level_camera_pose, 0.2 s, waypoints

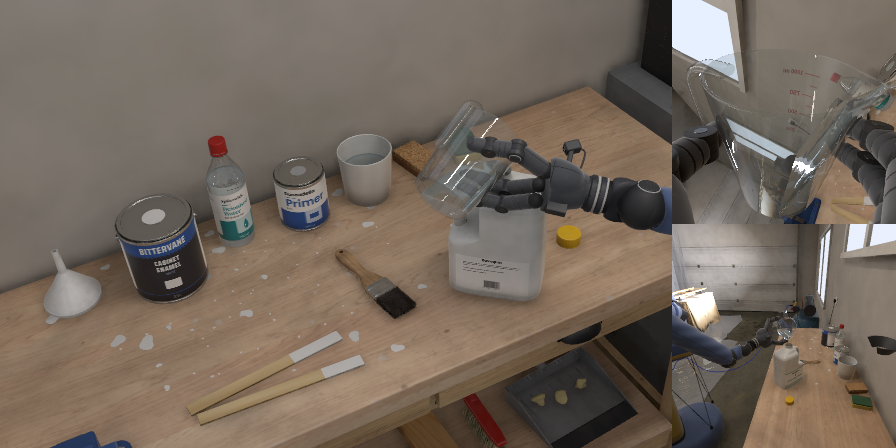R 139 851 1147, -94 -17 29, -4 91 40, 107, tips 0 -65 177, 15 65 178, -15 64 178. Camera 1174, -6 64 77, 99 10 0
R535713537406483529496591540107t500500500i500500500m500500500

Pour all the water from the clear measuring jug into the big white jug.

R535712537406481529494592539092t500533497i500475500m500473499
